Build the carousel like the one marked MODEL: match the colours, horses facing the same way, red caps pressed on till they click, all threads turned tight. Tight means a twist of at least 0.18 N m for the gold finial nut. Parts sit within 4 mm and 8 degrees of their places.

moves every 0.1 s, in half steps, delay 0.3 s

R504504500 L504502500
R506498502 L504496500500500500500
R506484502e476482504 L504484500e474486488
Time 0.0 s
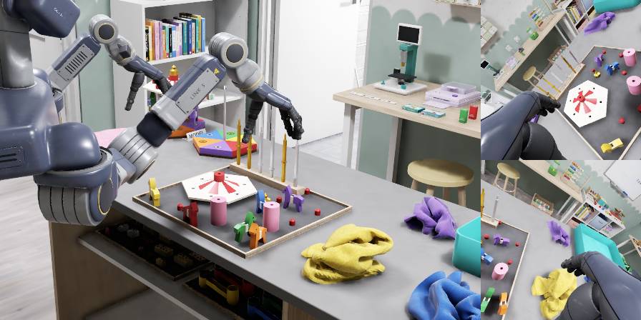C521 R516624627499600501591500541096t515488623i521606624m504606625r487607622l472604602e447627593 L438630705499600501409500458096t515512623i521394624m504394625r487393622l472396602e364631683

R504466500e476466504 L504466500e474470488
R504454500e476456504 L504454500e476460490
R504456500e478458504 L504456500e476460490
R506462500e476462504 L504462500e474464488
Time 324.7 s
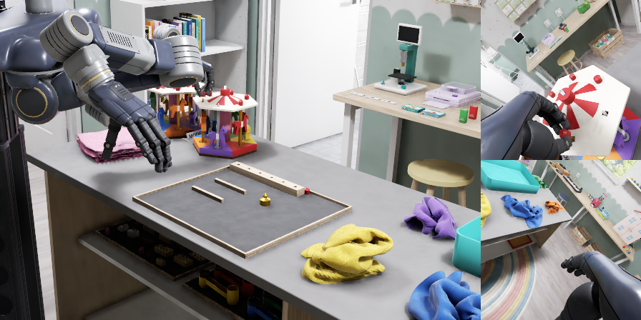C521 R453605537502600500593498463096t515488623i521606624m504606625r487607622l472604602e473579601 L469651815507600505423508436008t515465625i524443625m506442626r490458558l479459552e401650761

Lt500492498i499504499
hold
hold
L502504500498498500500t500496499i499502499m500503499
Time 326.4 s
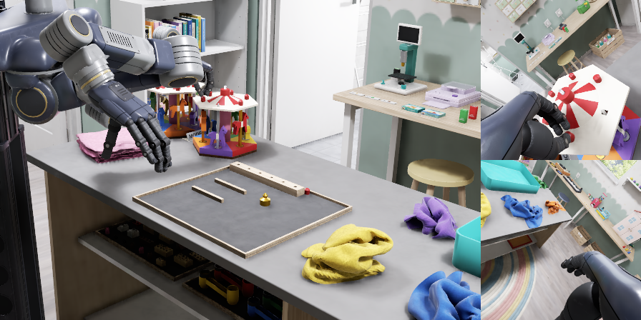C521 R453605537502600500593498463096t515488623i521606624m504606625r487607622l472604602e473579601 L469650815507600505423509436003t515461624i523443625m506443625r490459565l479461559e402651761

L500510502t500497500i500502501m500504500
L500516502i500504500
L502524500t500498500i500506500m499500500
L502544496t500494498i499504499m500504498e490530468
L500562496i499504498m500505497r500500499l500500499e492538456
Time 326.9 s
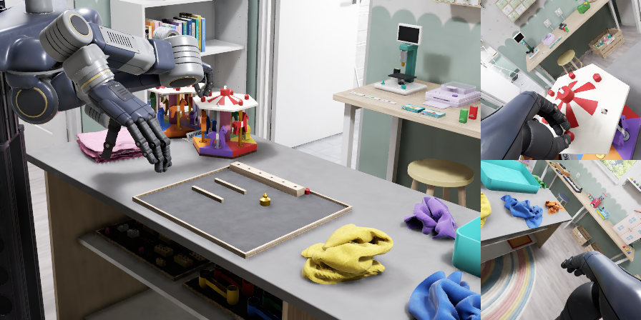C521 R453605537502600500593498463096t515488623i521606624m504606625r487607622l472604602e473579601 L468651816507600505423509436003t515462624i524443626m507444625r490460566l479461560e401651760

L502564498t500495498m500505498r500500498
Li499504498l500500498
hold
hold
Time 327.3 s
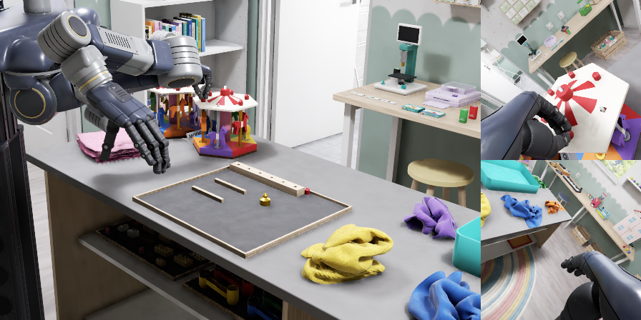C521 R452606536502600500593498463096t515488623i521606624m504606625r487607622l472604602e473579601 L468653815510599508424513437000t516459624i524444626m506443626r490460566l479461559e402655757

hold
hold
L504532502t500498500i499504499m500505499
L506508504t500499500i500501500m500502500
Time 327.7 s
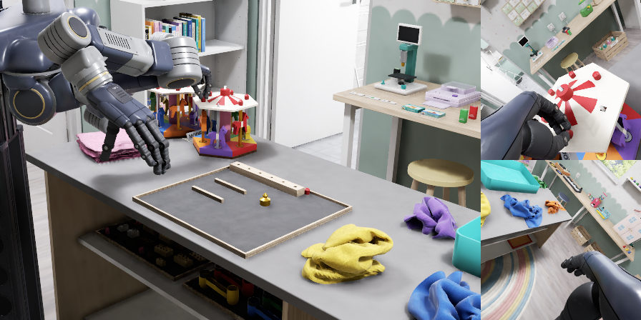C521 R453606536502600500593498463096t515488623i521606624m504606625r487607622l472604602e474580602 L468653815510599509424514437000t516458623i525443626m506442626r490460564l478461558e402655756

L508502504t500501500i500499500m500499500
L504500500498500504500t500502500i500497500m500497500
L504500496508500510500t500503500i500496500m500495500
L506504494518498514500t500504500i500495500m500495500
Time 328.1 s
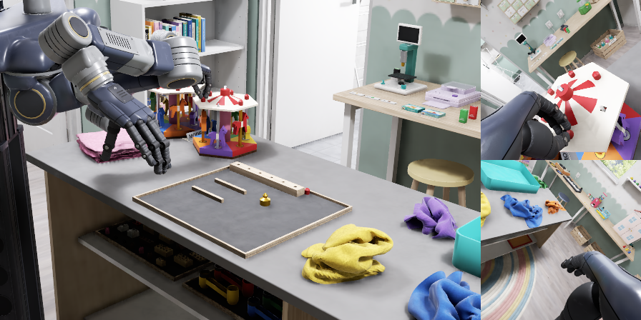C521 R453606536502600500593498463096t515488623i521606624m504606625r487607622l472604602e473580602 L468652816508599506424510436000t516458623i525444626m506443626r490460564l478461558e403654758

L506514494520498516500t500511501i500491500m500492500r500500501l500500501
L508520496520498516500t500500501i499504500m500507499r500500502l501500502
L506514498512498510500t500498501m500507499
L504504500504500504500t500496500i499507499m500507499
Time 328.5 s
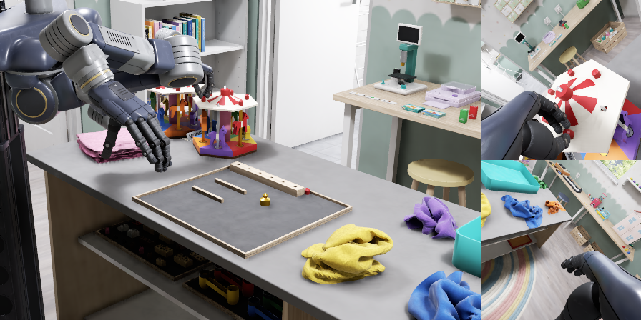C521 R453605537502600500593498463096t515488623i521606624m504606625r487607622l472604602e473579601 L468652816501599512423509436007t515461623i525440626m506439626r490460564l478461558e404653758

Lt500499500i500504499
Lt500494498m500503498r500500499l500500499
Lt501491497i499504499m500505498r500500497l500500497
Lm500504498
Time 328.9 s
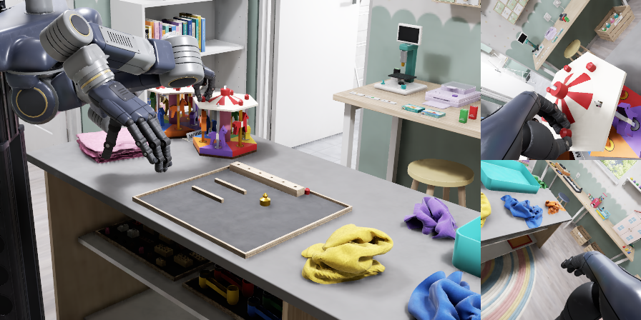C521 R453605537502600500593498463096t515488623i521606624m504606625r487607622l472604602e473579601 L468654815493597522423509437009t515465625i524441626m506441626r490460566l479461559e404654757

Lm500505498r500500497
L504498500t500492498r500500497l501499498
L504490500l501499498
L502486500r500500497l501499498
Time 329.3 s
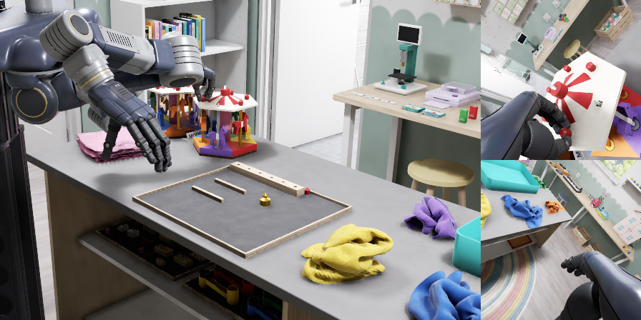C521 R453605537502600500593498463096t515488623i521606624m504606625r487607622l472604602e473579601 L468654815493597522423509437008t515465624i524442626m506441626r490460563l479461557e404654757

L502484500l500500498
hold
L504498498r500499498l500499498
hold
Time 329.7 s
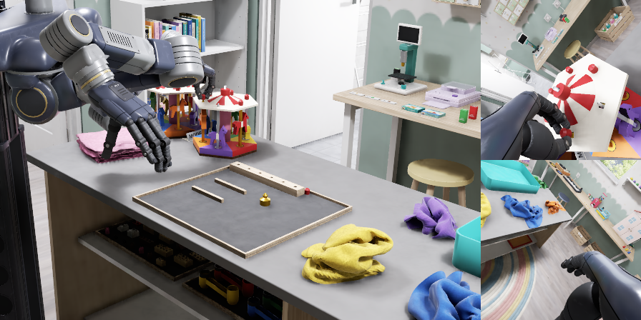C521 R453605537502600500593498463096t515488623i521606624m504606625r487607622l472604602e473579601 L468652816493597522423509437008t515465624i524442626m506441626r490460561l479460555e405653758

hold
L504512500r499499499
L504522500
L502520500
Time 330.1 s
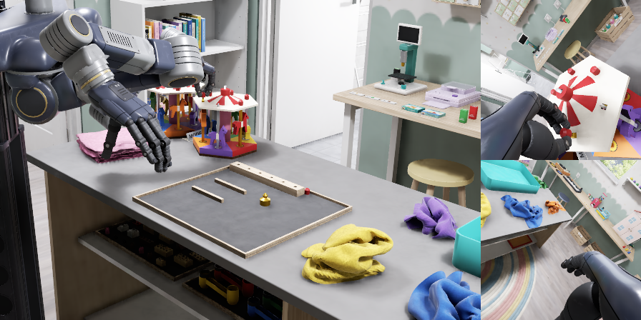C521 R453605537502600500593498463096t515488623i521606624m504606625r487607622l472604602e473579601 L468651815493597522423509437008t515465625i524442626m506441626r490459558l479459553e405653759

L502514500
hold
hold
hold
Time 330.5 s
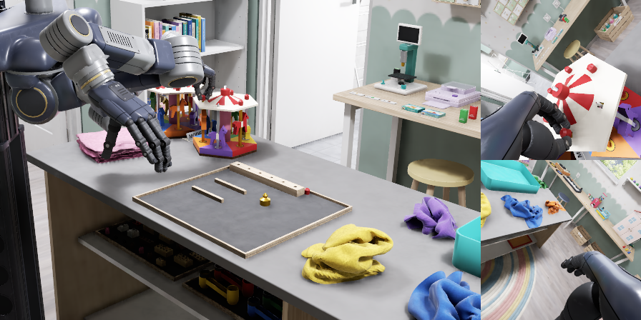C521 R453605537502600500593498463096t515488623i521606624m504606625r487607622l472604602e473579601 L468653815493597522423508437008t515465625i524442626m506441626r490458558l479459552e405654757

Lt500496499i500502499m500502499
Lt500501500i500501500m500501500
Lt500502500i500498500m500498500
Lt500503500i500497500m500497500
Lt500503500i500496500m500496500
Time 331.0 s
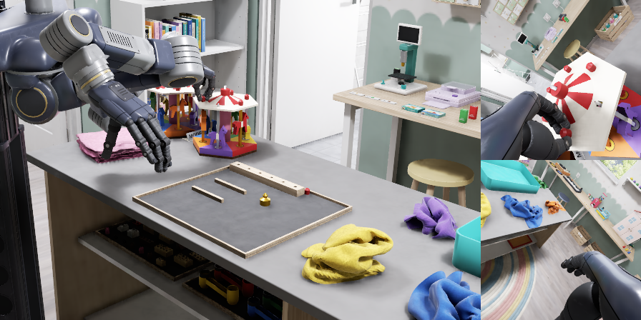C521 R453605537502600500593498463096t515488623i521606624m504606625r487607622l472604602e473579601 L468654815493597522423509437009t515465625i524442626m506441626r490458557l479459552e404655757

Lt500502500
Lt500501500m500499500r500500502l500501502
L502500500t500502500i500498500m500498500r500500504l500501504
L502484500t500503500i500497500m500497500r500501503l500501503
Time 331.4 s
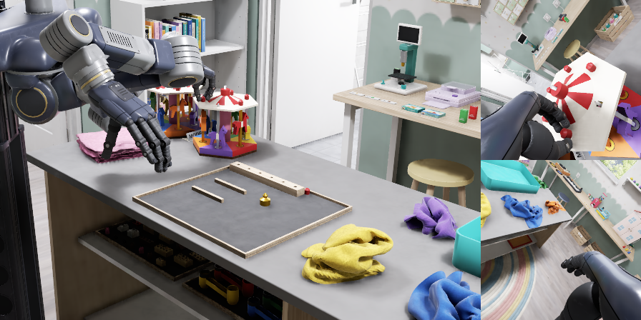C521 R453605537502600500593498463096t515488623i521606624m504606625r487607622l472604602e473579601 L468654815493597522423509437015t515469625i524438626m506438626r490458557l479459552e404654757

L504464500e484482520
L504456500r500500502l500500502
L502460500m500499499r500500502l500500503
L504476500m500500499l500500502
Lr500500502l501500502
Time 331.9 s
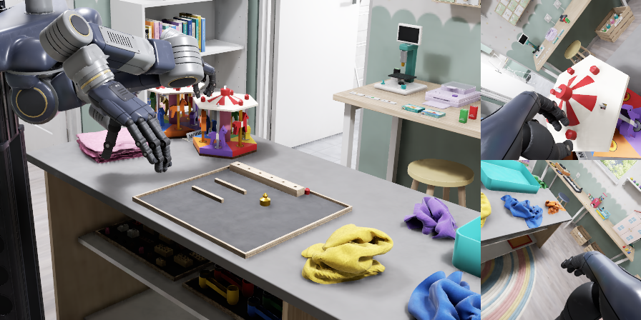C521 R453605537502600500593498463096t515488623i521606624m504606625r487607622l472604602e473579601 L468650815493597522423509437021t515471625i524435626m507435626r490459561l478460555e405652760

Lr500500502
Lr500500502
hold
Lt500504501i499495501m499503498r500500501
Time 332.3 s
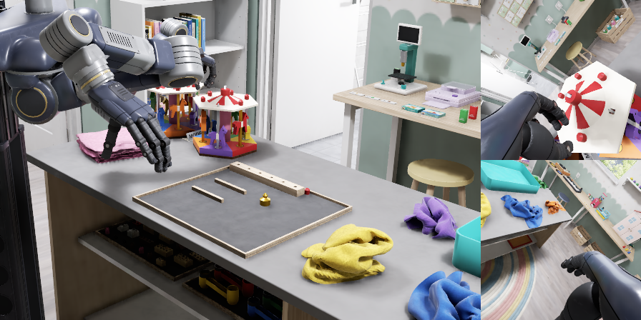C521 R453605537502600500593498463096t515488623i521606624m504606625r487607622l472604602e473579601 L468644815493597522423509437022t515472625i524434626m507434625r490459564l478460558e406649763

Lt500515502i498482502m499514488l500501500
Lt500529501i495470501m499521471
Lt500534498i495467497m500519460
Lt500527496i494477495m501507466r500501501l500500501
Li495489496m501502482
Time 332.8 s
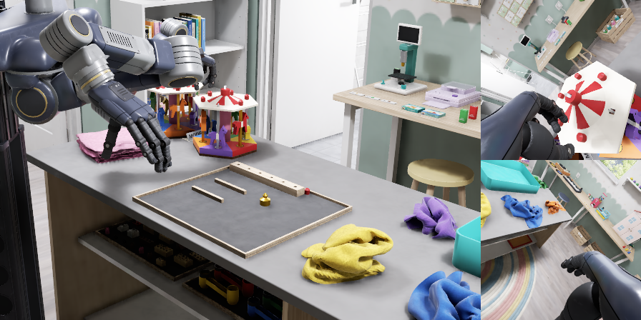C521 R453605537502600500593498463096t515488623i521606624m504606625r487607622l472604602e473579601 L468644815493597522423509437032t515480626i523423628m506443618r490459565l479461559e406649763

Lm500501493
Lm500500495
hold
L508498494500502500500t500488502i500513502m500499497
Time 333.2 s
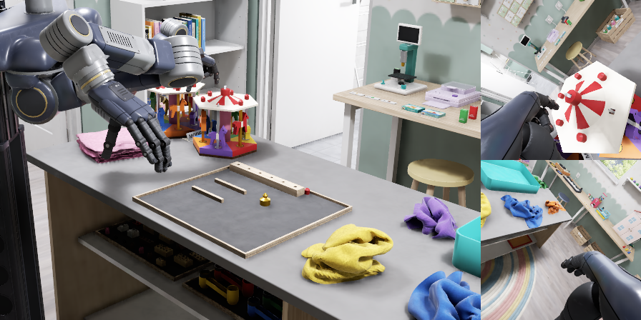C521 R453605537502600500593498463096t515488623i521606624m504606625r487607622l472604602e473579601 L468644815493597522423509437070t515511623i516395624m506456579r490460566l478461560e406649763

L520488480498508500500t500483502i500519502
L534484462498518500500t500484501
L549494445496526500500t500489500i500513500
L559508433496532500500t500490500i500512500
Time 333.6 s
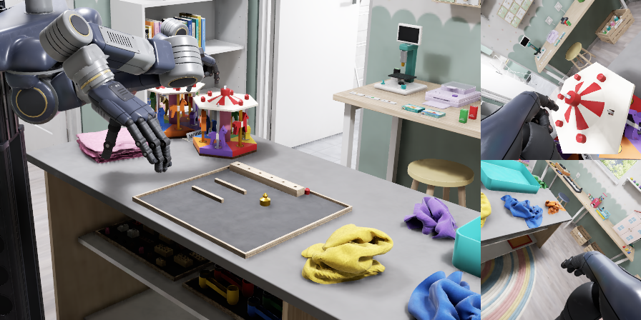C521 R453605537502600500593498463096t515488623i521606624m504606625r487607622l472604602e473579601 L469643814493597522422509438063t515507624i515402625m506456575r490460566l478461560e406649763

L565524429496534500500t500486500i500512500
L567534427494536498500t500488500i500512500e494518484
L567536425494536498500t500490500i500512500
L567536427496536500500t500491500i500505500
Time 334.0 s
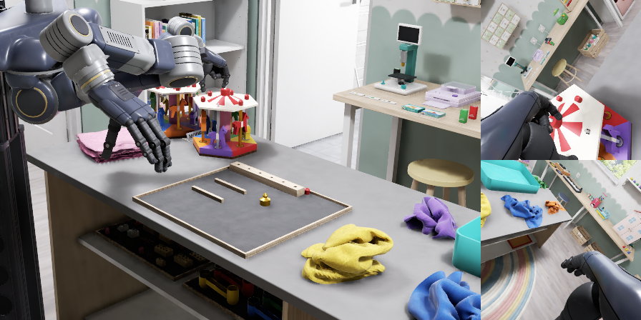C521 R453605537502600500593498463096t515488623i521606624m504606625r487607622l472604602e473579601 L480642802498598520411507456037t515490625i515420625m506456575r490460566l478461560e410648763

L567538427496536500500t500491500i500505500
L567538427494534500500t500498499i500505499m500500499r500500499l501500499
L567536425494534502500t500499500i499502500m501500500l501500500
L567536427496536502500t500498499i500502499m501500500
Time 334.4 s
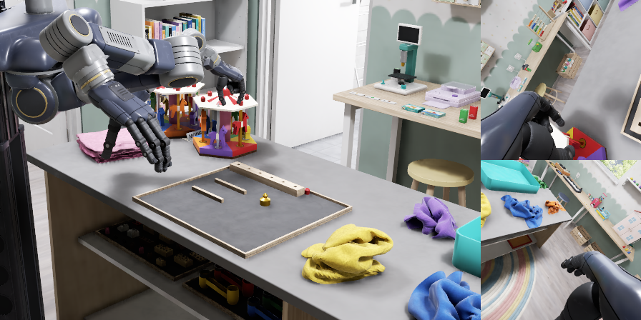C521 R453605537502600500593498463096t515488623i521606624m504606625r487607622l472604602e473579601 L495650785503598517402507482018t515477625i515431626m506456574r490460566l478461560e414651760

L569536427496536500500t501492499i501505499m500500498r500499498l500500498
L569538427494536500500t500499500i500501500m499500500r500499500l500501500e512500494
L567538427496536502500t500497500i500503500m499500499r500500499l500500499e516496496
L569536427496536502500t500502501i499497501m500500502r500500501l500500501e522496494
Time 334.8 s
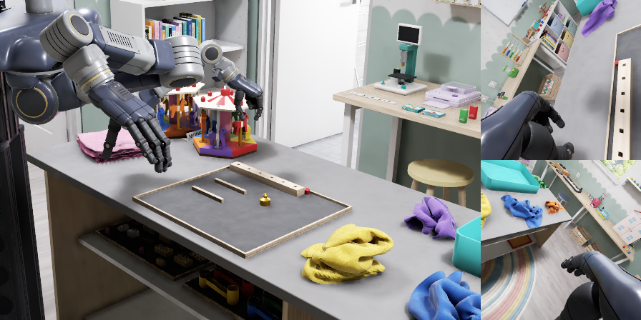C521 R453605537502600500593498463096t515488623i521606624m504606625r487607622l472604602e473579601 L509658768506599512401505509013t515474624i515435625m507456574r490460566l479461560e421652757

L569536427496536502500m500500501e528494492
L569538427496534502500r500500501e530492490
L571538427496534502500
L571538427496536502500
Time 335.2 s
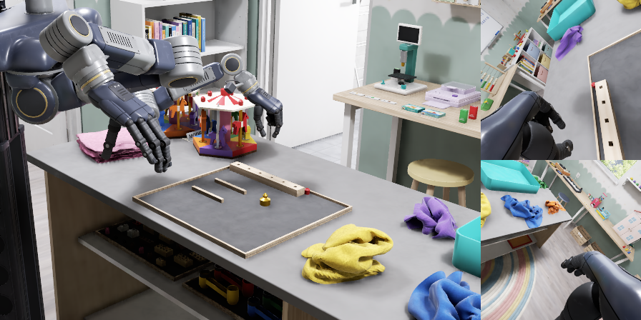C521 R453605537502600500593498463096t515488623i521606624m504606625r487607622l472604602e473579601 L524666751507600507407504536010t515471624i515436625m506457574r490460565l479461559e431649756

L571538427496536502500
L571542433498534502500
L565552443498528502500
L552560459498522502500
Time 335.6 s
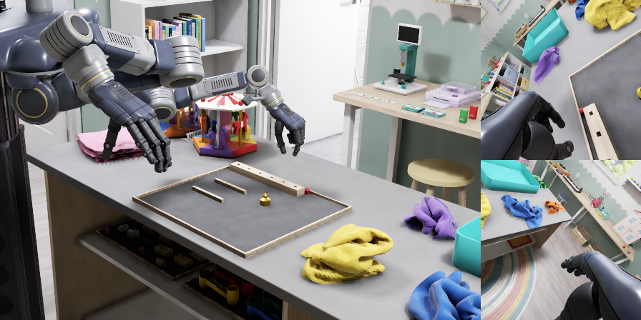C521 R453605537502600500593498463096t515488623i521606624m504606625r487607622l472604602e473579601 L538673734506600502420504560012t515472625i515434626m506457574r490460566l478461559e445643751

L532562480
L518552500500504500500
L512532508
L512514506
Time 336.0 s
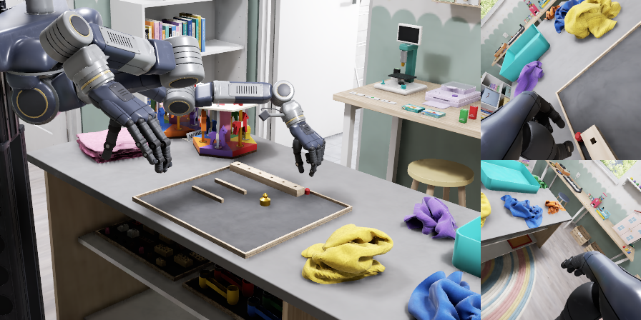C521 R453605536502600500593498463096t515488623i521606624m504606625r487607622l472604602e473579601 L549684722505600500433503574012t515472625i515434626m506457574r490460566l478461559e460635740

hold
hold
L512516504
L512524504
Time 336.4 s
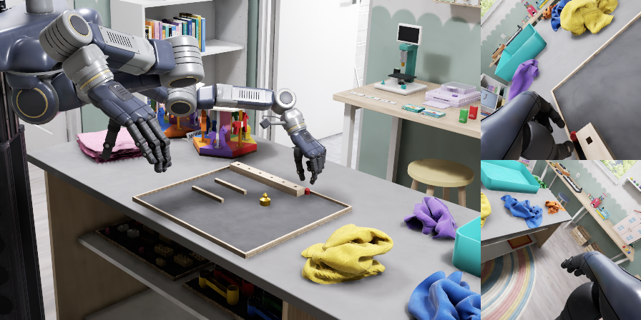C521 R453605537502600500593498463096t515488623i521606624m504606625r487607622l472604602e473579601 L549688722505600500434503575012t515472625i515434626m506457574r490460566l478461559e461635737

L512526504500500502500
L512528506
L514528506
L512530508
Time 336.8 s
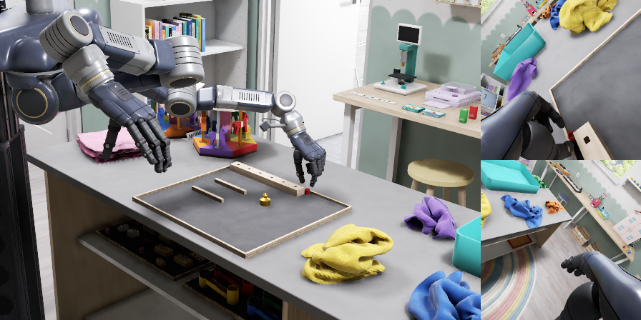C521 R453605537502600500593498463096t515488623i521606624m504606625r487607622l472604602e473579601 L549691722505600500434503575012t515472625i515434626m506457574r490460566l478461559e461635737

L512528508
L512526510t500495500i500505500
L512522510t500494500
L512520510t500494500i501506500
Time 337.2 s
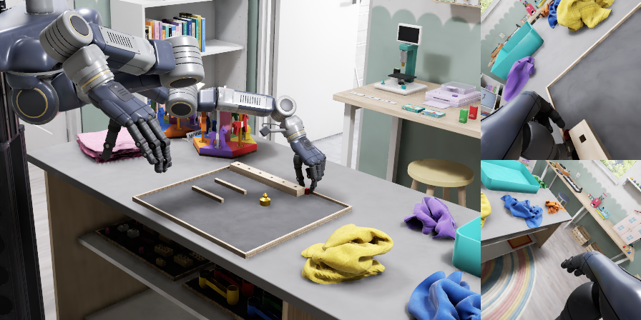C521 R453605537502600500593498463096t515488623i521606624m504606625r487607622l472604602e473579601 L549694722505600500434503575012t515472625i515434626m506457574r490460566l478461559e462635735

Lt500494500i501506500
Lt500498499i500503499
Lt500494498i501507498m500500499r500500499l500500499
Lt500493497i501508497m500500497r500500497l501500497
